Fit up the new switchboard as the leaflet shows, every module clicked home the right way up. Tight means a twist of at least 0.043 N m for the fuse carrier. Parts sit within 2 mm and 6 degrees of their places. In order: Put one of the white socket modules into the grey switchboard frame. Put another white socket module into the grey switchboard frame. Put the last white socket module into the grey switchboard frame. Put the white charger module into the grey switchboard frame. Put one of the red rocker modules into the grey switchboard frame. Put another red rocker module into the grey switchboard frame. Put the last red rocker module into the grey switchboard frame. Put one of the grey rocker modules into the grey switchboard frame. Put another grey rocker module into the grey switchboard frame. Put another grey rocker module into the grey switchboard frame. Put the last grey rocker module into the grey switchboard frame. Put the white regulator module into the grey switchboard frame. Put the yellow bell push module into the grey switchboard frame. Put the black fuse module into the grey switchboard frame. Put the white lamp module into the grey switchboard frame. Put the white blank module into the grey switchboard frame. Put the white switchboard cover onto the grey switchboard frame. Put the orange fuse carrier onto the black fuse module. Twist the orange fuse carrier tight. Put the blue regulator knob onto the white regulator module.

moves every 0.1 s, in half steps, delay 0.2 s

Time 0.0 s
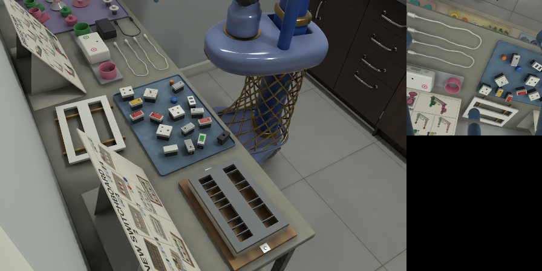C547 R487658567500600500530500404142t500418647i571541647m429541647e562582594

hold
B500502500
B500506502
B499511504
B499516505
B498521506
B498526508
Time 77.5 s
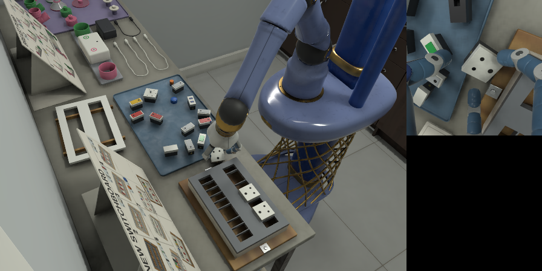C547 R525716433492594532529533410059t500462647i533519647m468519646e566601459

R500510504
R500510504
R499508503
R499508503
R500510504
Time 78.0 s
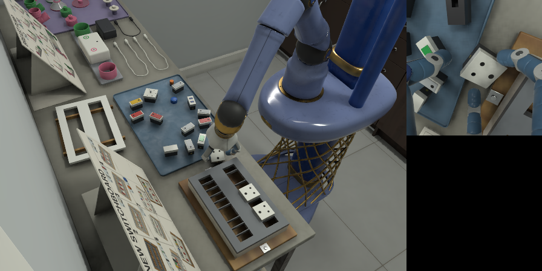C547 R525719434493594532529533410059t500462647i533519647m468519646e565602459

R500510504
R499506503
hold
hold
Rt500503500i497498500m502499500
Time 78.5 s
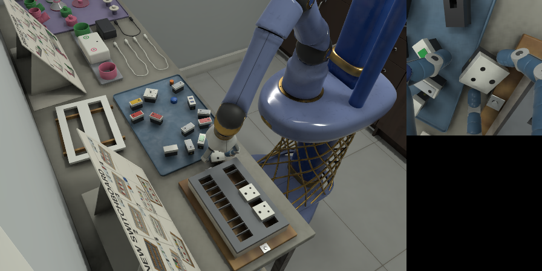C547 R525722435493594532529533410059t500462647i533519647m468519646e564603458

Rt500505500i496497500m504498500
R500500500t500505500i496497500
Rt500505500i495497500m504498500
Rt500505500i499500500m504498500
Rt500505500m499500500
Rt500505500m499500500
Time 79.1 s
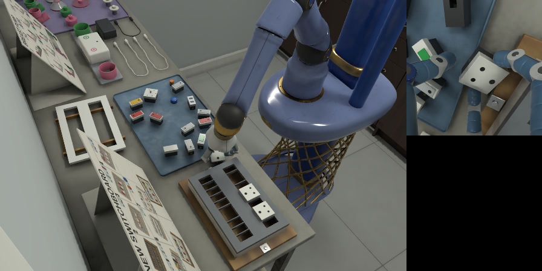C547 R525722435493594532529533410050t500468647i529516647m471517647e564603458

Rt500505500
Rt500505500
Rt500505500
Rt500505500
Rt500505500
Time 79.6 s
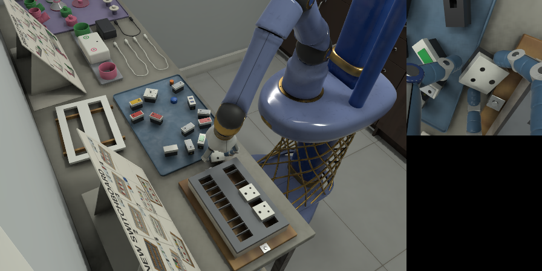C547 R525722435493594532529533410045t500476647i530517647m470517647e564603458

Rt500505500
Rt500505500
Rt500505500
Rt500505500
Rt500502499i496498499m504498499
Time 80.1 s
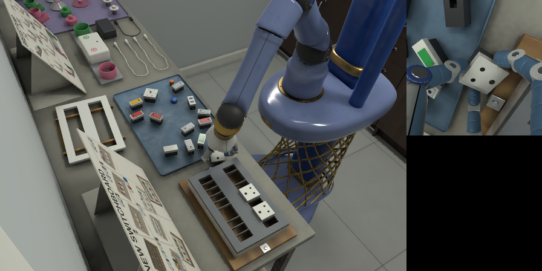C547 R525722435493594532529533410041t500483647i530517647m470517647e564603458

Rt500502498i493496498m507497498
Rm505497498
Ri493496498m505498499
Rt500503499i492497498m506498499
hold
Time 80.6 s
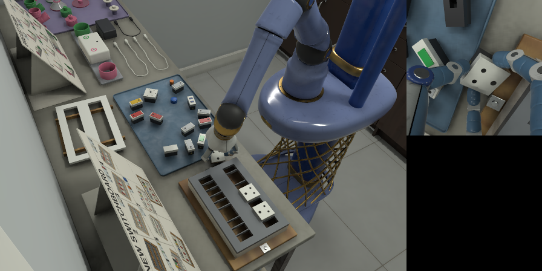C547 R525722435493594532529533410037t500486646i529516647m471515646e564603458

hold
R500496500i493496498m507498498
R500494500
R499492503
R499492503i492497498
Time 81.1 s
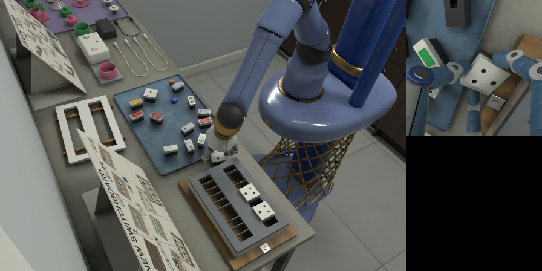C547 R525721435493594532529533410036t500486646i528516647m472516646e564603458

hold
hold
hold
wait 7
R500490500
R500478500
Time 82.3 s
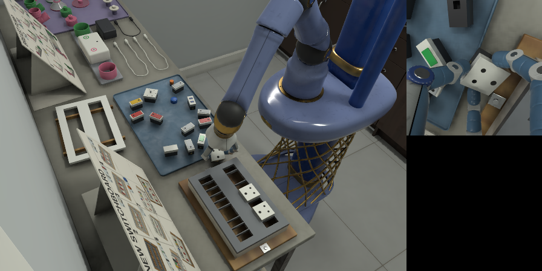C547 R525720435493594532529533410036t500486646i528515647m472516646e565602459

R501466502
R501460502
R499454498499504498500
R502452495499508498500
R506464489497514499500
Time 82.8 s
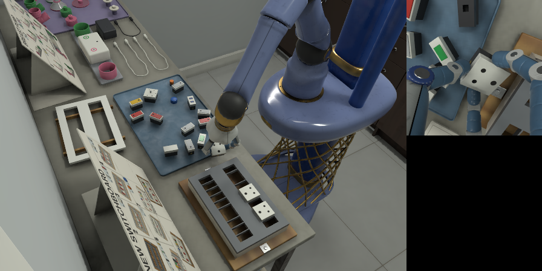C547 R525712435493595532529533410036t500486646i528515647m472516646e567599462

R510480483493522499500i491497497
R510490483493526499500i490497497m507498498
R511494485493526499500
R513496484493526499500
R513494484491528499500t501503498m508497498
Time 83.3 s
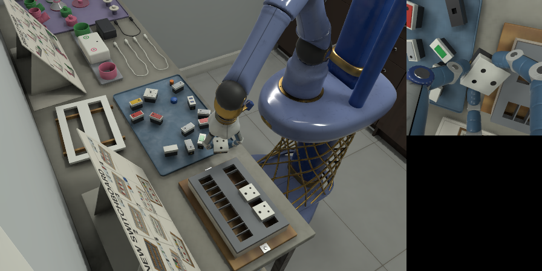C547 R527705431499596528512528405036t500486646i528515646m472516646e569596464

R511494485492528501500
R511496485492526501500
R510498483492526501500t501503499i489496497m509497498
R511498485492526501500t501502499i491497497m507498498
R511498485492526501500
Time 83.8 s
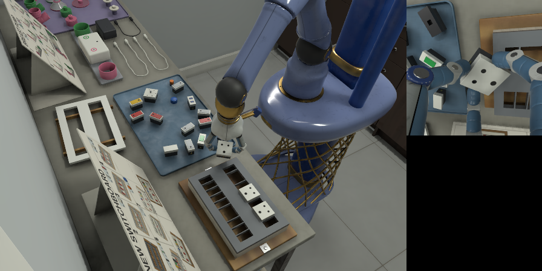C547 R531704426505598520486520403036t500486645i528516646m472516646e570596465

R513498484492526501500
R513500484493526503500
R513500486493526503500
R513498484493526503500i490497497m508498498
R513498484493526503500
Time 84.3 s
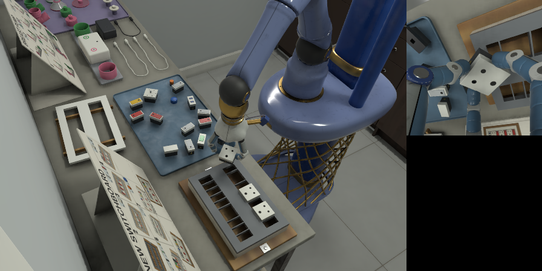C547 R534704421506599512462513409036t500486645i528515646m471516646e572595465

R513500484492526506500
R511500485493526505500t501502499
R513502486493526505500t501503499i490496497m509497497
R513504486493526505500t501503499
R513504484493526505500i489496497m510497497
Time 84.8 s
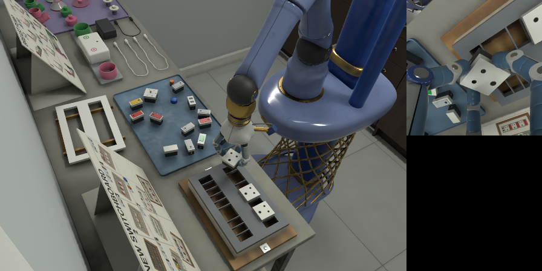C547 R537704416504600503439505421036t500486645i528516646m471516646e575593466

R514506481494526507500t501503499i490496497m508498498
R515508483496526506500i489496497m509498498
R513510484496526506500t501504498m510497497
R512514486496522506500t501504498i488496496
R510516492495516504500t501504498
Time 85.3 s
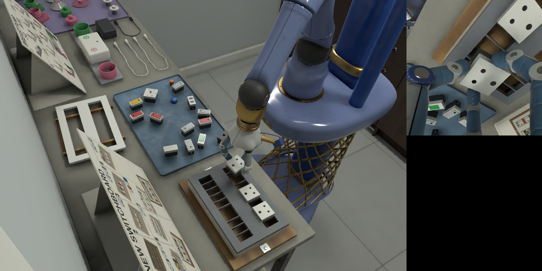C547 R541706411499600498421498439036t500486646i528515646m472515646e579593465

R505514496t501502499i490497497m509498498
R502512499t501501500i492498498m507499498
hold
R500502500i491497498
hold
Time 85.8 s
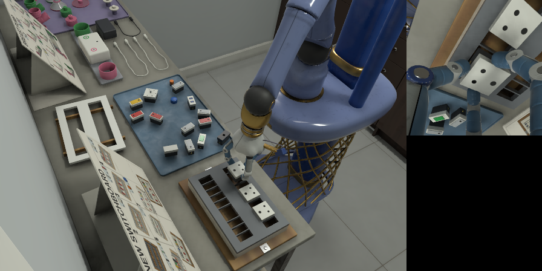C547 R542710410496600496415494447036t500486646i528515646m472516646e580593463

hold
hold
R498500501503500501500
R496502500
R497506499503500501500
R497508499
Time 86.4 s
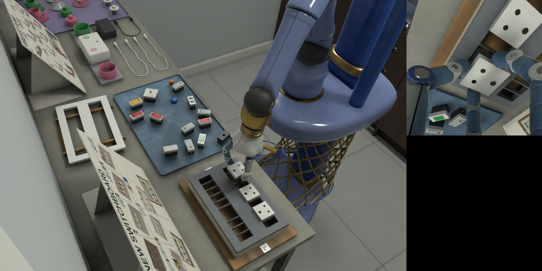C547 R542711410495600497416495447036t500486646i528515646m471516646e580594462

R500506500
R500506500
R500506500
R500508500
R498508501
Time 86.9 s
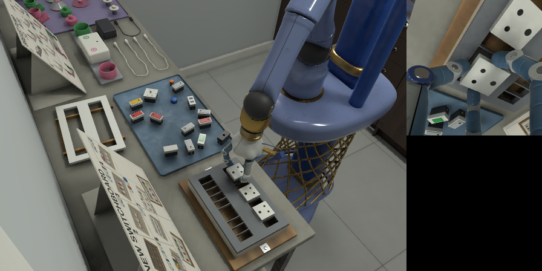C547 R541713410495600498416495447036t500486646i528515646m471516646e579595460

R498508501
R501508502
R501508502
hold
hold
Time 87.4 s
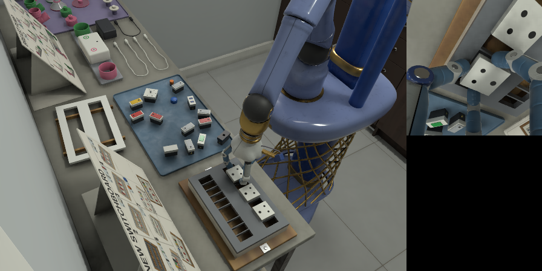C547 R541715410495600498416495447036t500486646i528515646m472516646e578595459

Rm508499498
Ri490497497
Ri492498498m506499499
Rt500501500i497499500m502499500
Rt500499500i501500500m499500500
Rt500498500i501501500m499501500
Rt500497500i501501500m498501500
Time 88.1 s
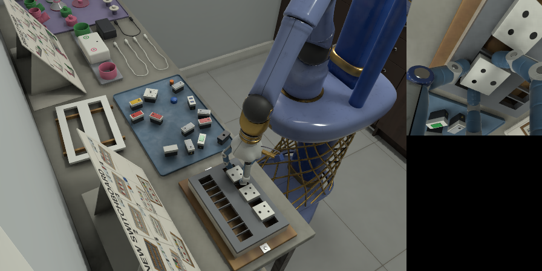C547 R541715410495600498416495447037t500485646i529515647m471516646e578596459

Rt500497500i502501500m498502500
R500500500t500493500i505503500m495503500
Rt500482500i509506500m491506500
Rt500482500i507505500
Rt500486500i503503500m496503500
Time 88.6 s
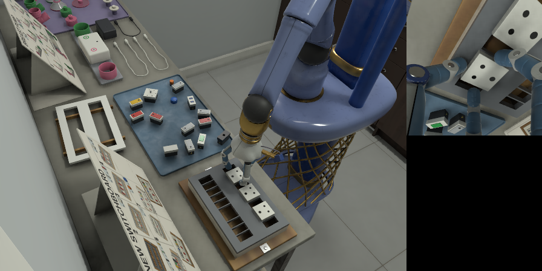C547 R541715410495600498416495447047t500479646i532517647m467518646e578596459

Ri499500500m501500500
Ri498499500m503499500
Ri497498500m504498500
Ri496498500m504498500
Rm504498500
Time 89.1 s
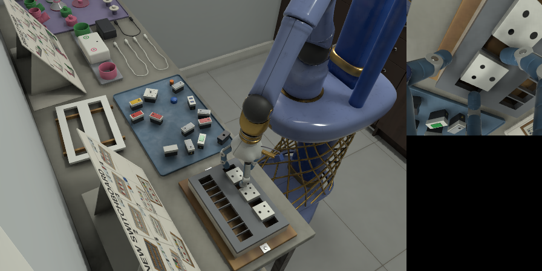C547 R541715410495600498416495447065t500462646i536521647m463521646e578596459

hold
R500498500
R500492500
R497484499
R487480495502500495500
R478482488504500490500
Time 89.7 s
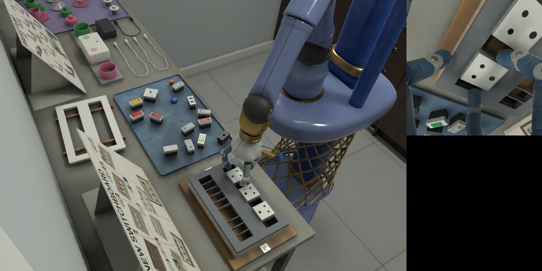C547 R541715410495600498416495447059t500462646i533519647m467519647e578595459

R483490490
hold
hold
Rt500502500i497498500m502498500
Rt500504500i495497500m504497500
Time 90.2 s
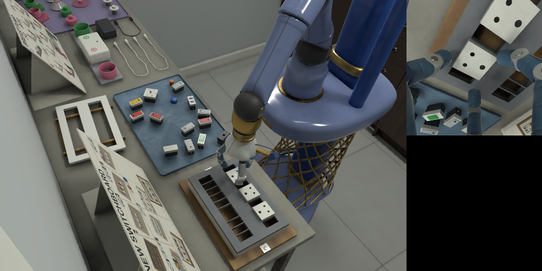C547 R538711408500600500416500446059t500462646i533519647m467519647e576597459

Rt500504500
Rt500504500i495497500m504498500
Rt500504500i495497500m504498500
Rt500504500i495497500m504498500
Rt500504500i495497500m504498500
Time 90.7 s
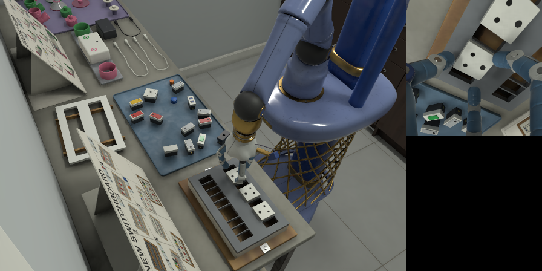C547 R538711408500600500416500447050t500467646i528516647m471516647e576596459

Rt500504500i495497499m504498500
Rt500504500i495497499m504498500
Rt500504500i495497500m504498500
Rt500504500m504498500
Rt500504500i496498500m504497500
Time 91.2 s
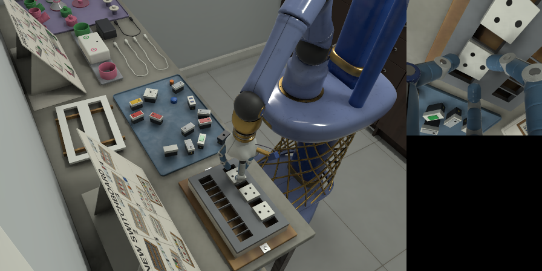C547 R538711408500600500415500447036t500473646i521512646m477514647e576596459

Rt500504500i496497500m504497500
Rt500504500i495497500m504497500
Rt500504500m504498500
Rt500504500i495498500m504498500
Rt500504500i495497500m504498500
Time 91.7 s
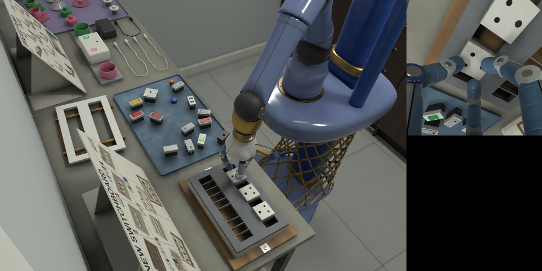C547 R538711408500600500415500447023t500479646i515508647m482510647e576596459

Rt500504500i495497500m504498500
Rt500504501i495497500m505498500
Rt500504501i495497500m505497500
Rt500505500i495497500m505497500
Rt500506500m505497500
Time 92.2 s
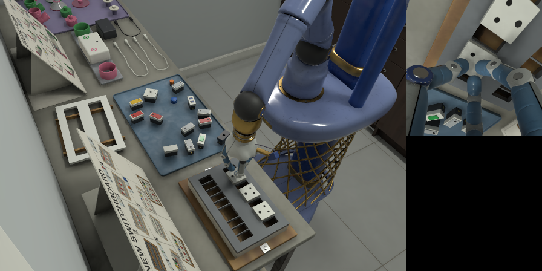C547 R538711408500600500415500447010t500485646i508505647m488507647e576596459

Rt500506500m505497500
Rt500506500i498499499m505497499
Rt500503499i496498498m504498498
Rt500507496i492495495m509495495
Rt500509494i488493492m512493492
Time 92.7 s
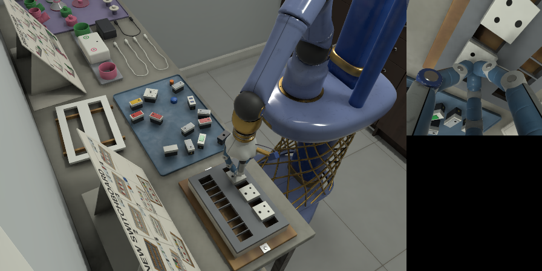C547 R538711408500600500415500447000t500491648i506503648m492504648e576596459

Rt500510495i488493492m513493493
hold
Rt500509496
R499502498
R499504498
R500506500
R500506500
R500504500
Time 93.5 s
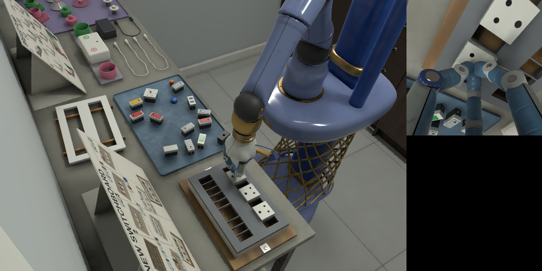C547 R538712408500600500415500447000t500493647i505503648m494503648e575597459

R500504500
R501506502
R501506502
R500506500
R501508502
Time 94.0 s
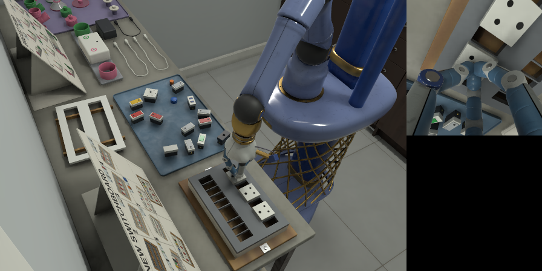C547 R538713408500600500416500447000t500493647i505503648m494503648e575597458

R501510502m512494493
R501512502
R501516502
R500500500500500500500
hold
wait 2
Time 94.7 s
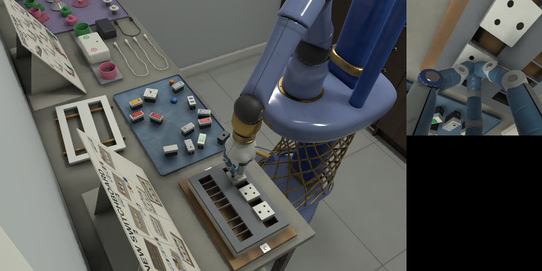C547 R538713408499600499416499447000t500493647i505503647m494503647e575597458

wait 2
R498486505501498497500
R495472515501494497500
R486468534500486500500t500505497i492495495m508496495
R478474555500478500500t500502498i497498497m503498497
R471478571500470500500t500494499i506504499m495503499
